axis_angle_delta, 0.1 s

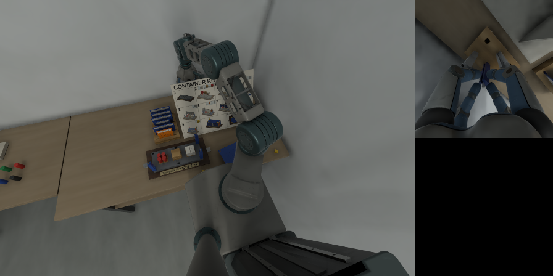R 725 46 108, 15 -1 -99, 2 100 0, 24, tips 0 -22 157, 21 0 158, 0 21 157, -22 0 157. Base. Head -17 62. Camera 2 144 786, 45 -14 -88, -29 -96 0

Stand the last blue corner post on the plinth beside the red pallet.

position: -0.1 0.0 0.0; rotation: 0.24 -0.96 -0.12 0.1; gripper: 2.4; thumb: 0.0 0.1 0.1; index: 0.0 0.0 0.0; middle: 0.0 -0.1 0.0; ring: 0.0 0.0 0.1
base: 0.0 0.0 0.0
